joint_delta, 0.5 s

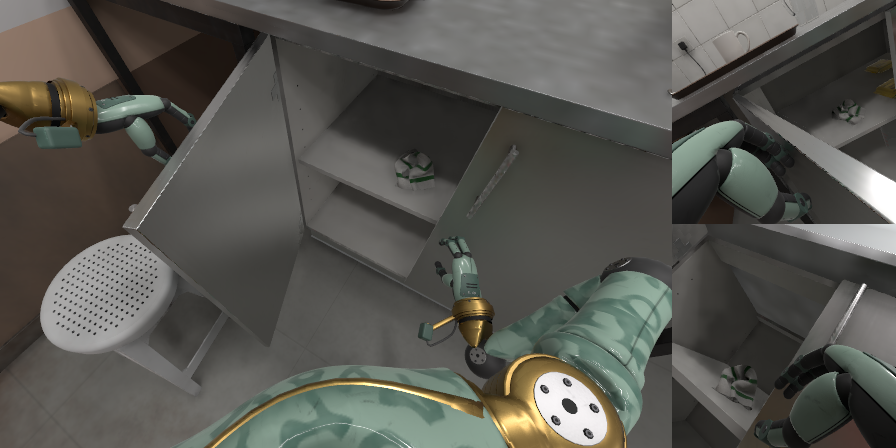R joints 81 71 18 136 -58 107 -35, 321 -290 606, 77 -9 -64, 58 -33 74, 35, tips 13 16 104, 18 63 105, 3 63 105. L joints 128 40 63 71 -35 -57 -13, 477 116 831, -9 -35 -93, -79 60 -15, 29, tips 13 -19 104, 18 -60 105, 4 -61 105. Torso joints 395. Camera 122 -18 1122, 53 -13 -84, -24 -97 0

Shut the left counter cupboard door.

R502501499501500499499501t500500500m500500500 L515446498586450620598501t500500500i500500500m500500500
